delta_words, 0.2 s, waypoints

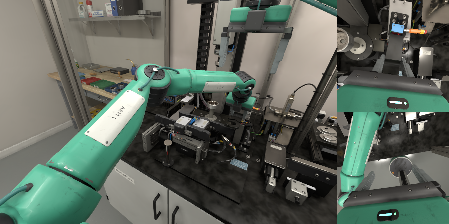R 198 87 393, 0 100 0, 83 0 -55, 110. L 344 381 638, 27 90 34, 77 0 -64, 46. Camera 585, 0 50 87, 100 0 0

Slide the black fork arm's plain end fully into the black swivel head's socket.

R right 0 tipaway 0 L right 3 away 4 tipaway 0 close 10
